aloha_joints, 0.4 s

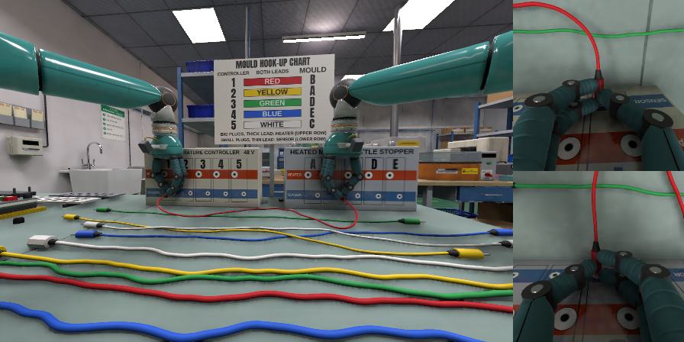R joints 113 56 -70 76 90 -91 -46, 632 -180 55, 9 0 -100, -3 100 0, 0, tips 0 -11 145, 12 7 146, -12 7 146. L joints 113 66 -75 73 94 -88 -65, 642 280 55, 9 0 -100, 14 99 1, 0, tips 0 7 144, 12 -9 146, -12 -7 145. Torso joints 358. Base. Camera 182 6 128, 100 6 -5, 6 -100 0
[1.969, 1.146, -1.302, 1.273, 1.635, -1.535, -1.135, 0.00, 0.000, 0.007, 0.144, 0.012, -0.009, 0.146, -0.012, -0.007, 0.145, 1.973, 0.977, -1.228, 1.332, 1.566, -1.588, -0.798, 0.00, 0.000, -0.011, 0.145, 0.012, 0.007, 0.146, -0.012, 0.007, 0.146, 0.358, 0.000, 0.000, 0.000]

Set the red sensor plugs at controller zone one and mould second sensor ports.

[1.953, 1.161, -1.303, 1.311, 1.629, -1.520, -1.089, 0.16, 0.000, 0.020, 0.146, 0.012, -0.018, 0.147, -0.012, -0.017, 0.147, 1.957, 0.990, -1.229, 1.372, 1.557, -1.578, -0.813, 0.10, 0.000, -0.018, 0.145, 0.012, 0.015, 0.146, -0.012, 0.015, 0.146, 0.358, 0.000, 0.000, 0.000]
